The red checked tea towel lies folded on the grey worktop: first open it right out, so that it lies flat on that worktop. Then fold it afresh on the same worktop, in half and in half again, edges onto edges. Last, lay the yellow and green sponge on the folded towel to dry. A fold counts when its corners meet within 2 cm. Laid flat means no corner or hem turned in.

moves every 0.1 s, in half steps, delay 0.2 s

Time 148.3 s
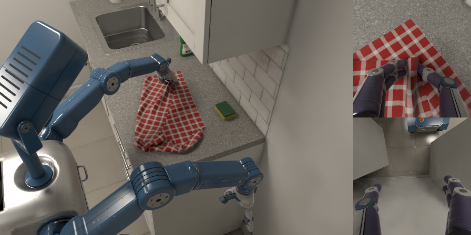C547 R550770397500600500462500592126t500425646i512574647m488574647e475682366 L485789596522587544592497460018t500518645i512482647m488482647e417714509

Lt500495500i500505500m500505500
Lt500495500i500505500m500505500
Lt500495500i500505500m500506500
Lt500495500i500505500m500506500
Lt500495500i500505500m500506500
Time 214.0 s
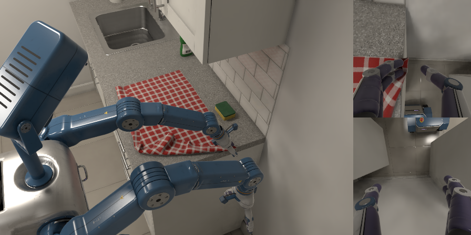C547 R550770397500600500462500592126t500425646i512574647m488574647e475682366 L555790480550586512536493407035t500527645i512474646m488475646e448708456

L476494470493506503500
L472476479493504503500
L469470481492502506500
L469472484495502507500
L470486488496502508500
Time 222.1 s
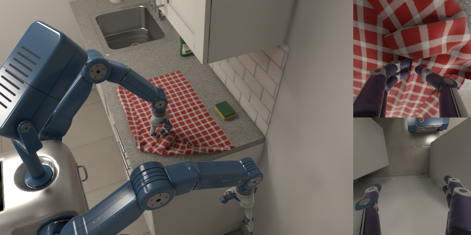C547 R550770397499600500462500592126t500425646i512574647m488574647e475682366 L475792507500600505421503439008t500514643i512488645m488488644e418674481

Lt500502501i500500501m500499501
Lt500502501i500499501m500499501
Lt500502501
Lm500499501
Lt500504501i500496501m500497501
Lt500509501i500490501m500490501
Lt500513501i500485501m500486501
Lt500512501i500485501m500487500
Lt500511501i500487500
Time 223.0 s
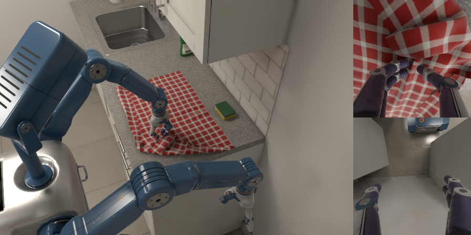C547 R550770397500600500462500592126t500425646i512574647m488574647e475682366 L475791507500600505421503439024t500522645i512481646m488480647e418674481

Lt500509501i500490500
Li500492500
Lt500506501i500495500
Li500499500
Lt500497500i500504500m500503500
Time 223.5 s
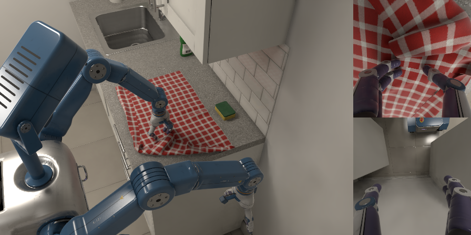C547 R550770397500600500462500592126t500425646i512574647m488574647e475682366 L475791507500600505421503439046t500532645i512467646m488471646e418674481

Lt500499500i500502500m500499500
Lt500496500i500502500m500503500
Lt500499500i500502500m500498500
Lm500499500
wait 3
L496488501t500500501
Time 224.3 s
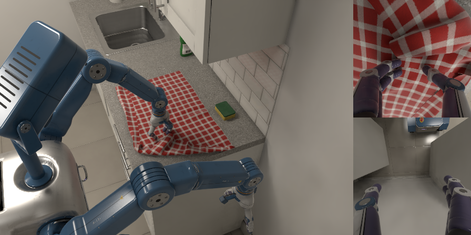C547 R550770397500600500462500592126t500425646i512574647m488574647e475682366 L475791507499600505421503439042t500530645i512470646m488471646e418674481

L496476501500498500500
L498462501497494500500
L500458503497492500500
L508458504496488498500
L520468502497484497500t500500499
L537476501497478497500
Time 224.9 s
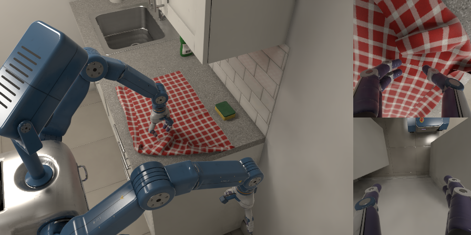C547 R550770397499600500462500592126t500425646i512574647m488574647e475682366 L476784508499600504423502436042t500530646i512471646m488471646e415671480

L548482499497474497500
L546488499497476497500
L534494498497482497500
L517496499500490497500
hold
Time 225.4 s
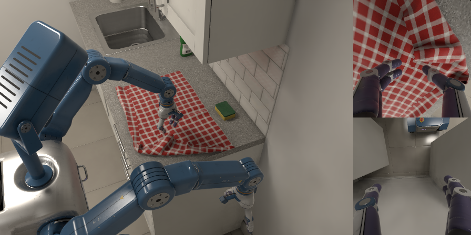C547 R550770397499600500462500592126t500425646i512574647m488574647e475682366 L487780508501600501437502422042t500530645i512471646m488471646e420674478

hold
hold
L493498498495498504500
L491500495488496507500t500497500i500503500m500503500
L487504490482494512500t500501500i500500501m500500501
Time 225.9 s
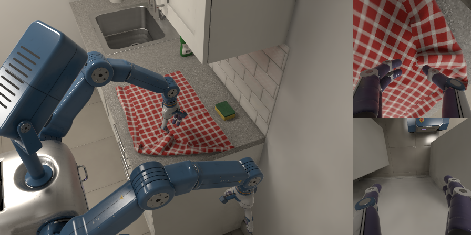C547 R550770397500600500462500592126t500425646i512574647m488574647e475682366 L488780508502600501439502421042t500530645i512471646m488471646e421675478

L484508490477492516500t500497500i500502500m500503500
L486510489477492516500t500501500i500500501m500499500
L486516489478492518500i500501500
L486522489480494516500
L487526490480494514500
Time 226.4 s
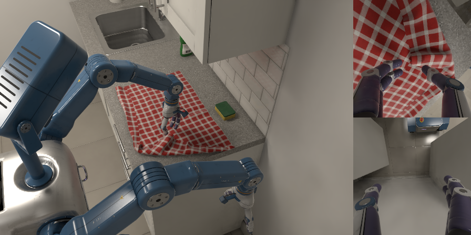C547 R550770397500600500462500592126t500425646i512574647m488574647e475682366 L486782505490598484445481419039t500528645i512472647m488473647e425682482

L490526490483496511500
L491522492488496507500
L488514489495498504500
L485506484502500499500
L484500480
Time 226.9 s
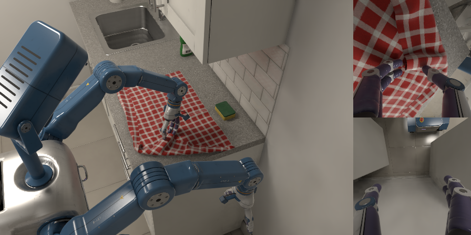C547 R550770398500600500462500592126t500425646i512574647m488574647e475682366 L484788503481593469451464421041t500529645i512472647m488472647e429690485

L484496480503500497500
hold
L493498495
hold
hold
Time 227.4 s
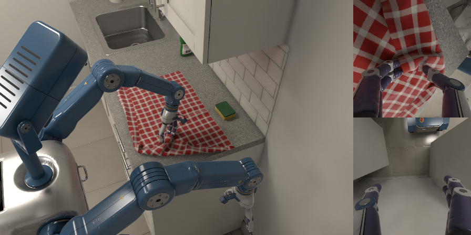C547 R550770397500600500462500592126t500425646i512574647m488574647e475682366 L482788499482594471450466420041t500529645i512472647m488472647e427686484

hold
hold
hold
L496498498
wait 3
Lt500496501i500506500m500505500
hold
Lt500495500i500506500m500505500
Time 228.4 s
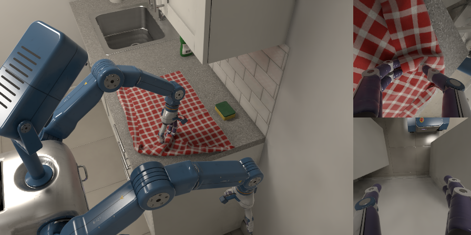C547 R550770397500600500462500592126t500425646i512574647m488574647e475682366 L482788499482594471450466420040t500529645i512472647m488472647e428686484

Lt500494500i500506500m500505500
Lt500494500i500506500m500505500
Lt500495500i500506500m500505500
Lt500494500i500506500m500505500
Lt500494500i500506500m500505500
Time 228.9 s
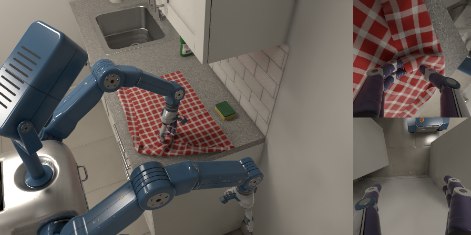C547 R550770397500600500462500592126t500425646i512574647m488574647e475682366 L482788499482594471450466420024t500521646i512481647m488479647e428686484

Lt500494500i500506500m500505500
Lt500494500i500506500m500505500
Lt500494500i500506500m500505500
Lt500494500i500506500m500505500
Lt500494500i500506500m500506500
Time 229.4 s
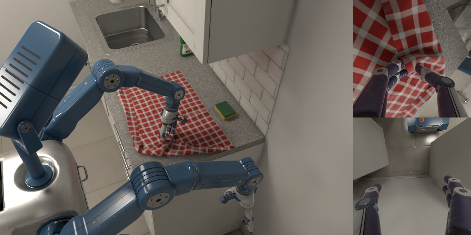C547 R550770397500600500462500592126t500425646i512574647m488574647e475682366 L482788499482594471450466420008t500513646i512490647m488486647e428686484

Lt500494500i500507500m500506500
Lt500494499i500507499m500506499
Lt500497499m500507499
Li500505498m500508499
hold
Lt500496498i500506497
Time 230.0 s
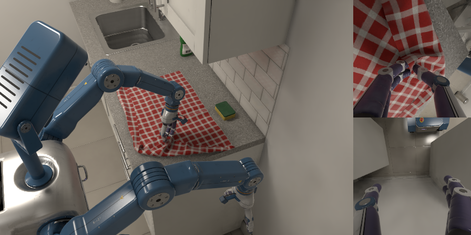C547 R550770397500600500462500592126t500425646i512574647m488574647e475682366 L482788499482594471450466420000t500510647i512494649m488491648e428686484

Lt500489495i500511495m500507496
L496496498502500499500t500483492i500515493m500511494
L495486497504498499500t500479489i500518491m500515492
L493474495506498498500t500479490
L493460488509496498500m500514493
L492452481510492497500m500508496
